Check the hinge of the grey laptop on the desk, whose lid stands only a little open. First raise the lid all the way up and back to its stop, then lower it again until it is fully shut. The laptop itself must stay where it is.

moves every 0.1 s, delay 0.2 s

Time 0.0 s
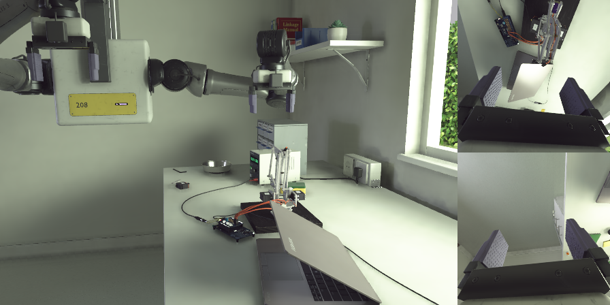C510 R421496434503600499599498517094e351485457 L532522506502600498598498518094e548506578

hold
B500502497
B500506489
B500512478
B500518466
B499524455
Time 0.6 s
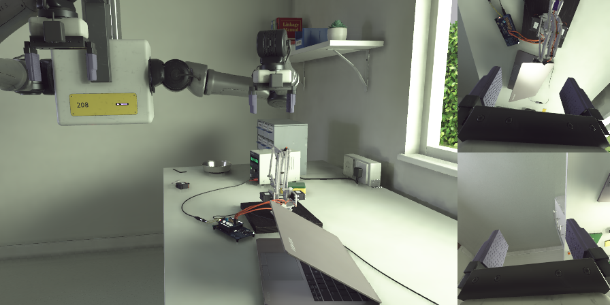C510 R420496434502600499599498515094e351485457 L532522504502600498599498516094e549506577

B498529446
B497534439
B495538432
B492540427
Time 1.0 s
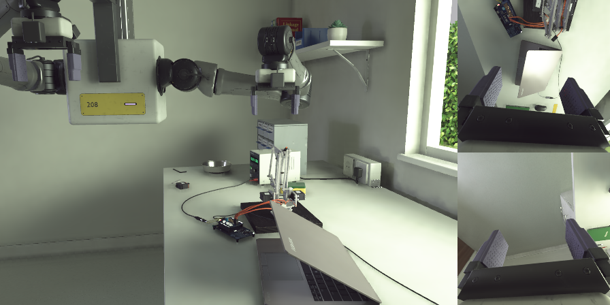C510 R412496434502600498600498503094e346485466 L532522490502600498600498504094e558506559

B489542423
B487543421
B485543420
B483540422
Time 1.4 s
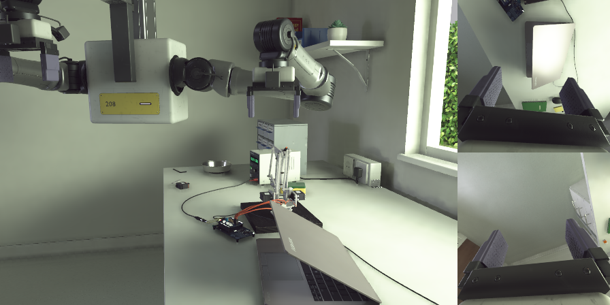C510 R398496440502600498598498479094e342485484 L528522465501600498598498480094e569506530

B481537425
B480533430
B481529436
B482524444
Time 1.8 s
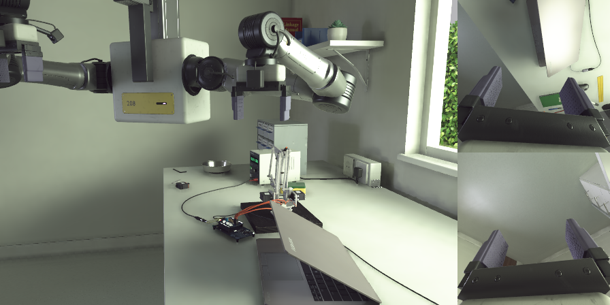C510 R386496453501600497590498457094e342485509 L519522447501600497591498458094e573506501

B484519453
B487515463
B491510474
B494505485
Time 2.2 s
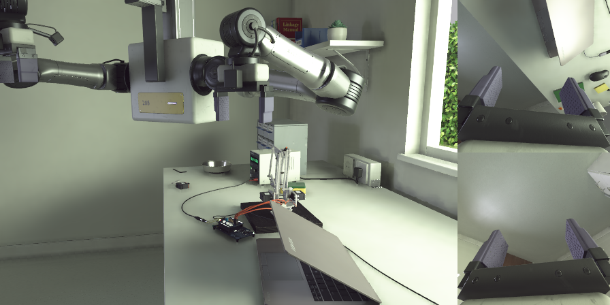C510 R379496466501600497582498443094e345485529 L509522440500600497583498444094e571506482

hold
hold
hold
hold
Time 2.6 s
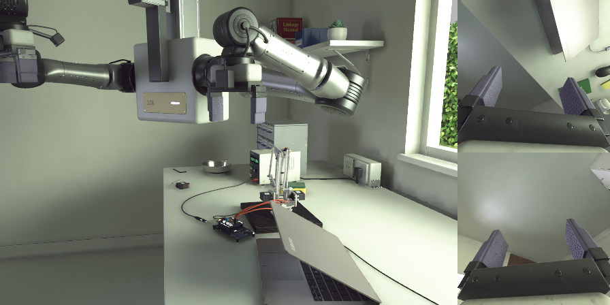C510 R378496470501600497580498440094e346485536 L506522438500600497581498441094e570506477

hold
L503505501499497497460e503494502
L505510502498494493460e505489503
L508517504496492489460e505488504
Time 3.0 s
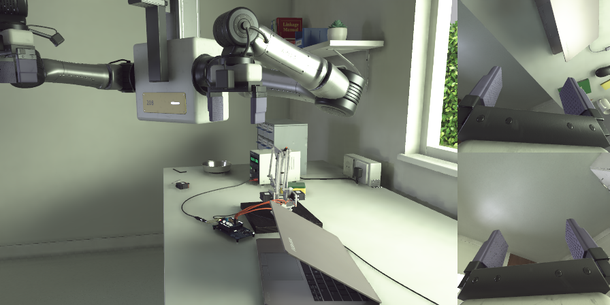C510 R378496469501600497580498440094e346485536 L507522438500600497581498441094e570506477

L509523507495490486500e505488504
L509529508495488485500e503487502
L508532508496488486460e501486499
L509535507496488486468e498480496
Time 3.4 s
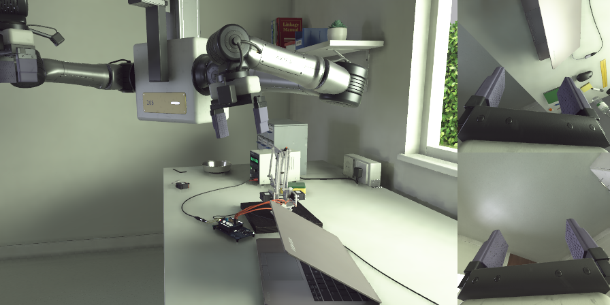C510 R378496469501600497580498440094e346485536 L511530440519598492586480453081e572501478

L509538507495488485500e493467491
L510538507495489485500e484451483
L512537505495489486500e474449478
L512537505495488486500e465461472
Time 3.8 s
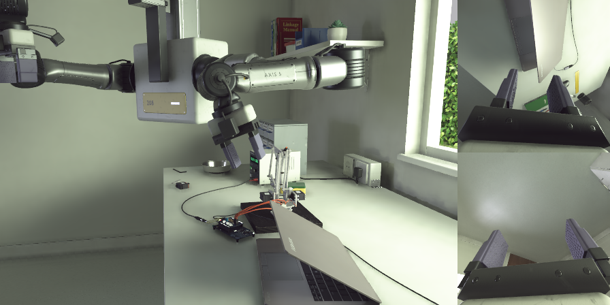C510 R378496470501600497580498440094e346485536 L514543443538592490587461469049e571492476

L510537505496488486500e461480470
L509533504496490488500
L509527501496491490500
L509520500497493492500
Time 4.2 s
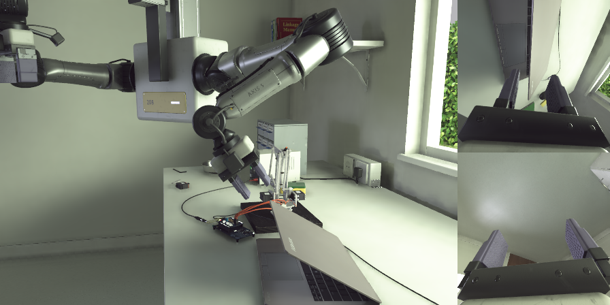C510 R378496469501600497580498440094e346485536 L520561446561579493578439489044e556475465

L508515500499496495500
L505508501500498498500
L502503501
hold
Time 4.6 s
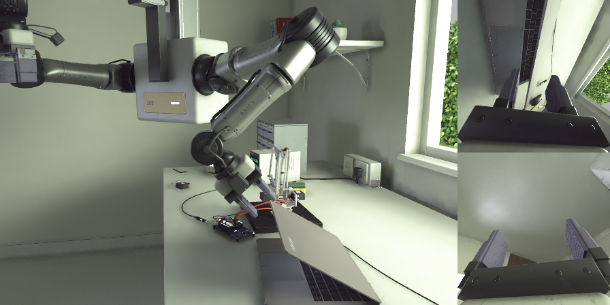C510 R378495469501600497580498440094e346485536 L524569446569572496572431498044e546476458

hold
L506506500
L514514502500500501500
L522518503500500502500
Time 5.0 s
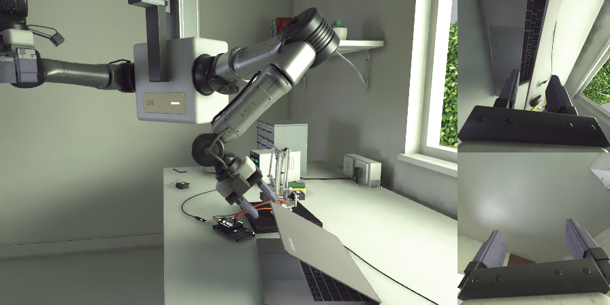C510 R378496469501600497580498440094e346485536 L524569446569572496572431498044e546476458

L526516502499500503500
L527505501
L524493501500500502500
L516488501500500503500e530505526
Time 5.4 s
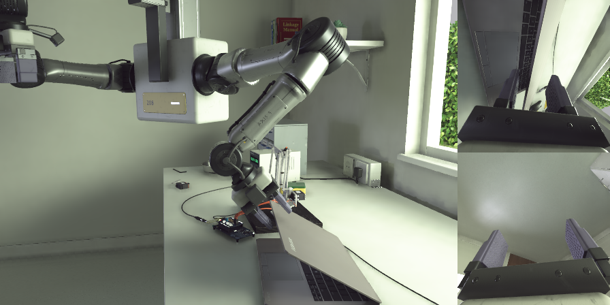C510 R378496469501600497580498440094e346485536 L534576447567574496574433499044e553480462

L512489501500500503500
L510488500500500503500
L512485500500500504500
L518479500500500507500
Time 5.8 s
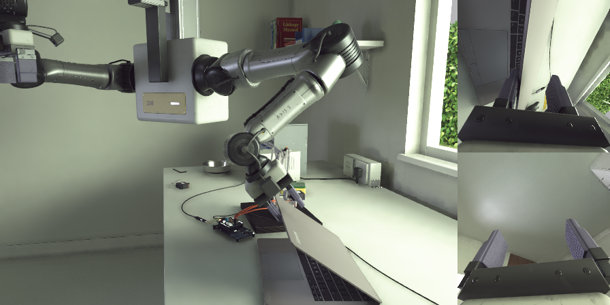C510 R377496470501600497580498440094e346485536 L539572447563578496578437499045e565482471

L526474501500500511500e496438520
L534473501500499515500
L539476501500499516500
L542479500500500516500
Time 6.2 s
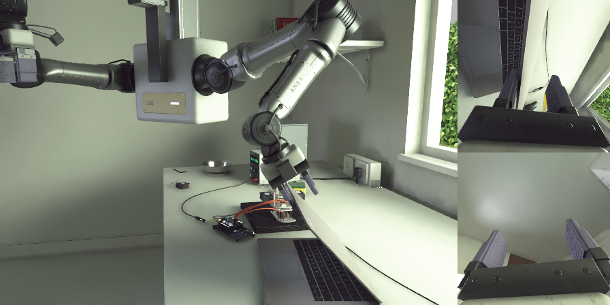C510 R377495469501600497580498440094e346485536 L547564447552585496585448498045e564462476

L544482500500500516500
L546486500500500516500
L546490500500500517500
L545494499500500517500
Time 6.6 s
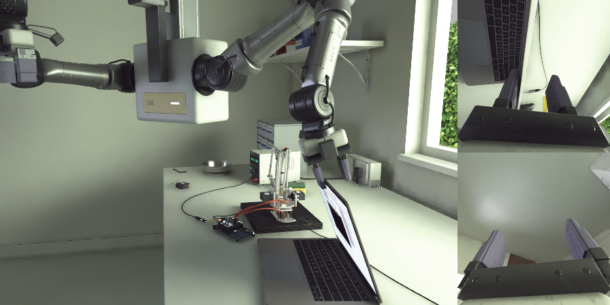C510 R377496469501600497580498440094e346485536 L562557447532595497595468498045e566444491

L545499499500500517500
L545503498500500517500
L545508498500500516500
L543514499500500516500
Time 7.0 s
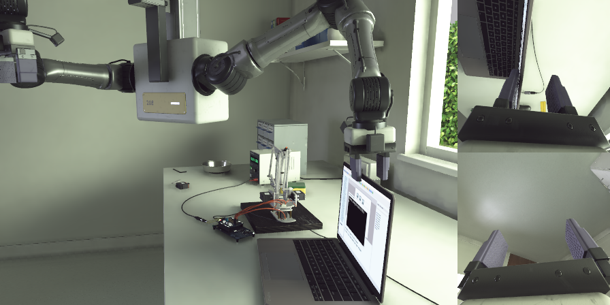C510 R378496470501600497580498440094e346485536 L580555447507600497600493498045e576449504

L540517500499500516500
L534519500499500514500
L528518500500500510500
L521515500500500508500
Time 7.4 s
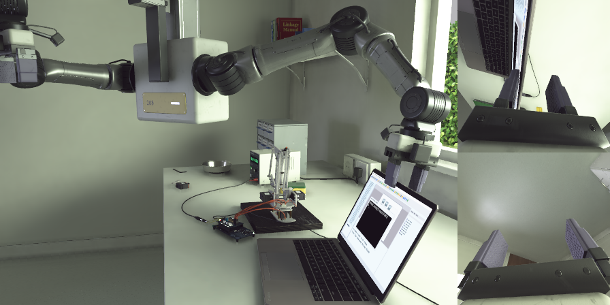C510 R378496469501600497580498440094e346485536 L599561446479598497598521498045e585465509

L515510499500500505500
L508505499500500502500
hold
hold
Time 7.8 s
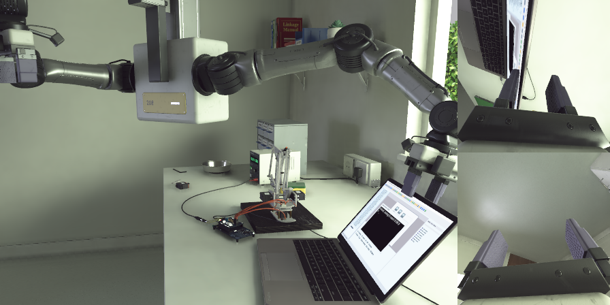C510 R378496470501600497580498440094e346485536 L607567446468595498595532498044e587477505

Le501502503
L501501500500500500500
L503501500500500501500
L504502499500500501500e502509501
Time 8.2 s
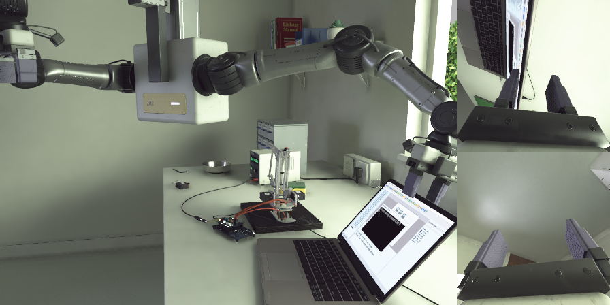C510 R378496469501600497580498440094e346485536 L607567446468595498595532498044e587478505

L504503499500500502500e502511501
L503504499e501509500
L503504499500500501500e501509499
L503503499500500501500e501509500
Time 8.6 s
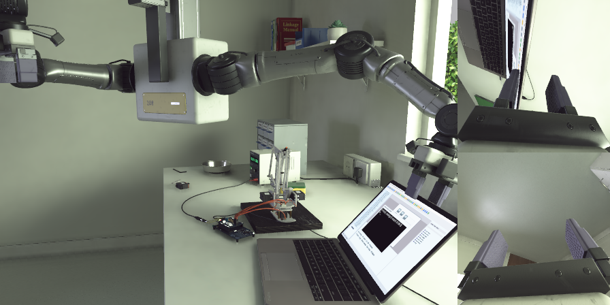C510 R378496470501600497580498440094e346485536 L609568446466594498594534498044e588481506

L503503500500500501500e501508500
L503503500500500501500
L504503500500500501500
L503503500500500502500
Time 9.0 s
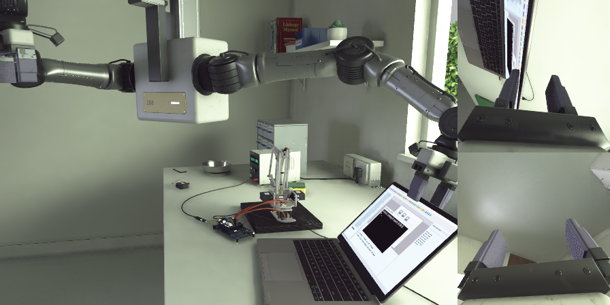C510 R378495469501600497580498440094e346485536 L610570445464593498593536499044e588485506

L503503500
L503503500500500501500e501509500
L503504500500500501500e501511501
L500500500500500500500e498497499
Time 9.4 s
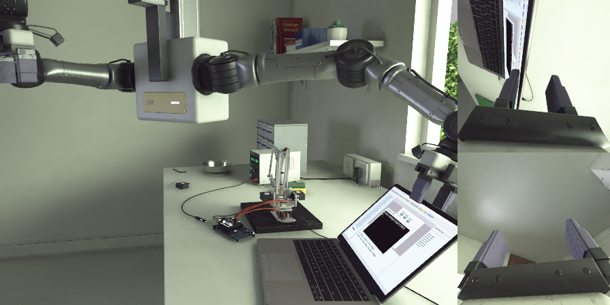C510 R378496469501600497580498440094e346485536 L611571445462592498592538498045e587487504

hold
hold
hold
hold
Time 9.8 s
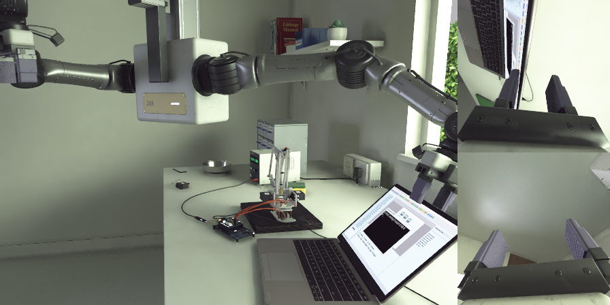C510 R378496469501600497580498440094e346486536 L611571445461592498592539498045e587488504

hold
L493497500500500500500
L484493500
L477487500
L473483500500500499500
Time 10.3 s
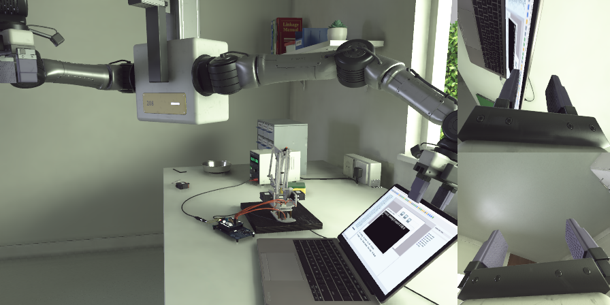C510 R378496469501600497580498440094e346485536 L609570445461592498592539499044e588487504

L471481501500500498500
L468479501500500498500
L461479501500500497500
L456480501500500497500
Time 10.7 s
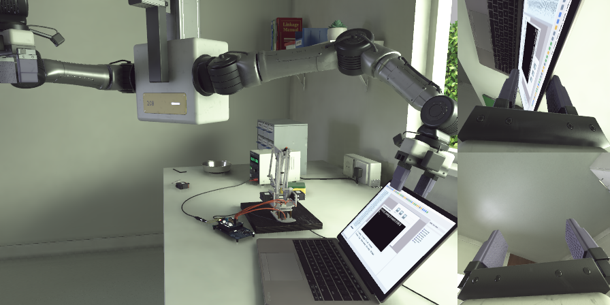C510 R378496469501600497580498440094e346485536 L598562446464593498593536499045e589479511

L453483500500500496500
L451487500500501496500
L450492500500500496500
L450496500500500496500
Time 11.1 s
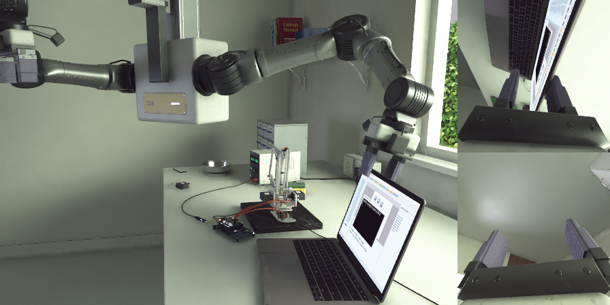C510 R378496469501600497580498440094e346485536 L580554446471596498596529499045e588469517

L450502500500500496500
L450508500500500496500
L452514501500500496500
L453519501500500496500
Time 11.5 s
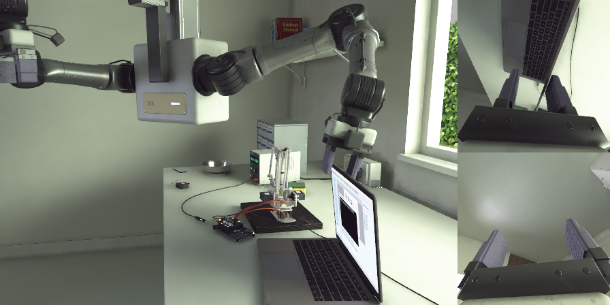C510 R378496469501600497580498440094e346485536 L559553447478597497597522498045e586462514

L456524501500500496500
L459528500500500496500e494519469
L463532500500500495500e494526468
L466535500500500495500
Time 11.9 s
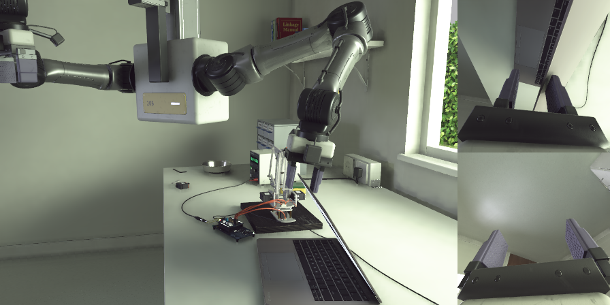C510 R378496469501600497580498440094e346485536 L542561447484599497599516498044e582463503

L470539501500500495500
L474541501500500496500
L480540501500500496500
L485538500500500496500
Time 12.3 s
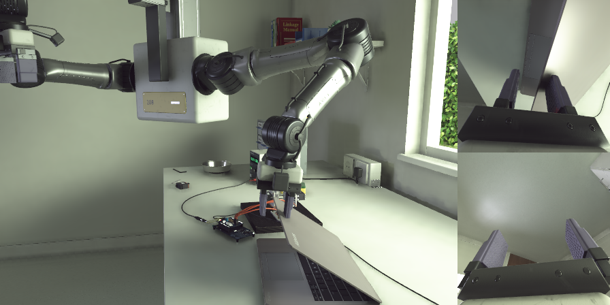C510 R378496469501600497580498440094e346485536 L526578447492600497600508498044e579476489

L491532499500500497500
L496525499500500498500
L499518500500500498500
L500513500
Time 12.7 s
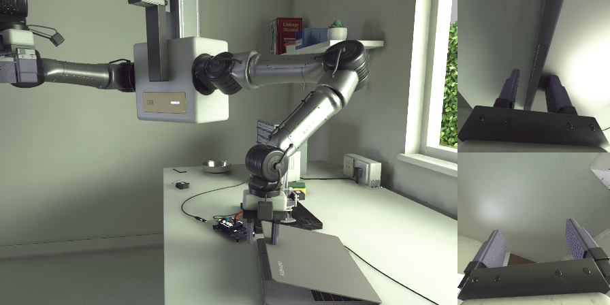C510 R378496469501600497580498440094e346485536 L521591447497600498600503498044e574490481

L500507500500500499500
L500502500
hold
hold
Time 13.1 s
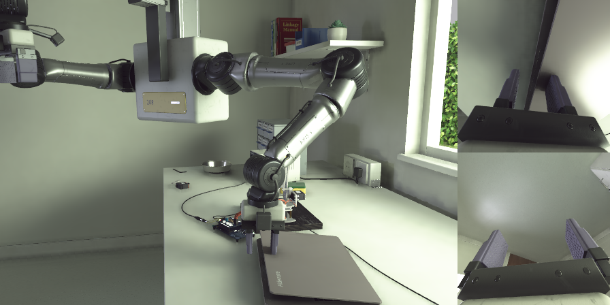C510 R378496469501600497580498440094e346485536 L520597447499600498600501498044e573495479

L501501500
L501502500
L501504500
L500504499
L500503499500500499500
L500502500
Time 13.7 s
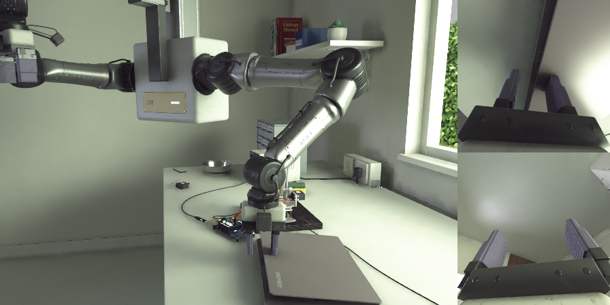C510 R378496469501600497580498440094e346485536 L521598447499600498600501498044e573495479

L500502500
L500503501
L500503501
hold
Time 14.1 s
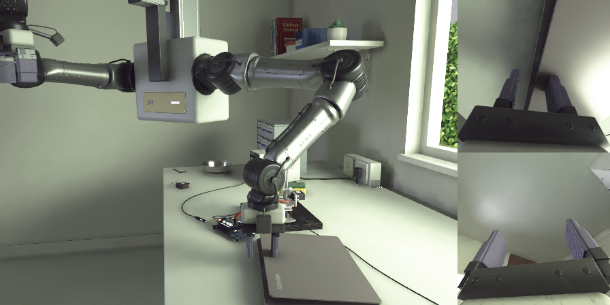C510 R378496469501600497580498440094e346485536 L521599447500600498600500498044e572496478

L500501500
L500502500
hold
L500502501
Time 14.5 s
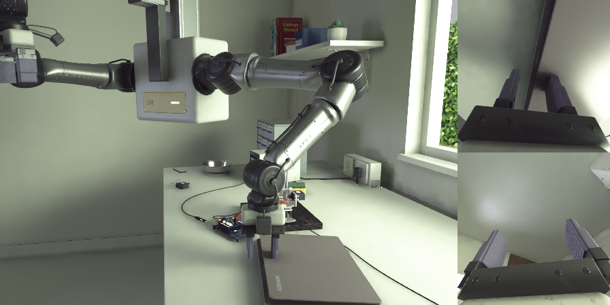C510 R378496469501600497580498440094e346485536 L521600447500600498600500498044e572497478

hold
L500502501
hold
L500502500
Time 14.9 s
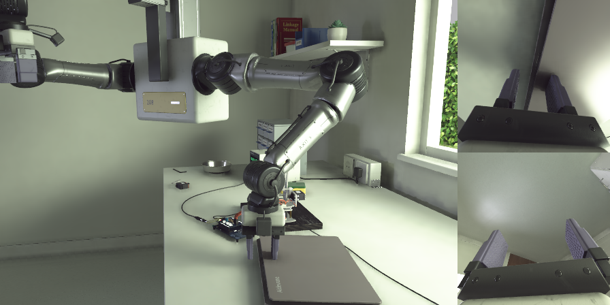C510 R378496469501600497580498440094e346485536 L521600447500600498600500498044e572497478

L500503500
L501503500
L501502500
L501502500
